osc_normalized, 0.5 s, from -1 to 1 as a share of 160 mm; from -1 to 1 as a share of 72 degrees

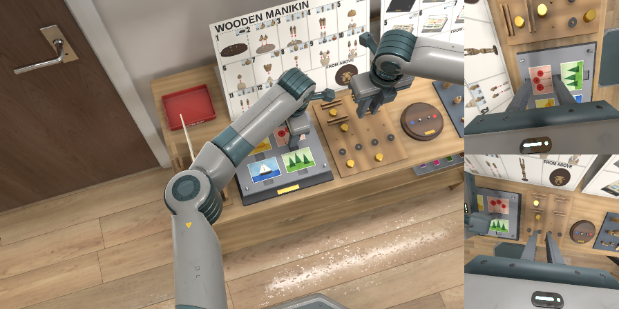R 629 -274 168, 0 0 -100, 1 -100 0, 22. L 677 -95 43, 0 0 -100, -100 -2 0, 55. Base. Camera 218 137 1233, 35 -5 -94, -28 -96 -5

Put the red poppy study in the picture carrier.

[0.000, 0.000, 0.000, 0.000, 0.000, 0.000, 0.66, -0.002, 0.004, -0.003, -0.003, 0.004, -0.001, -0.09, 0.000, 0.000, 0.000]
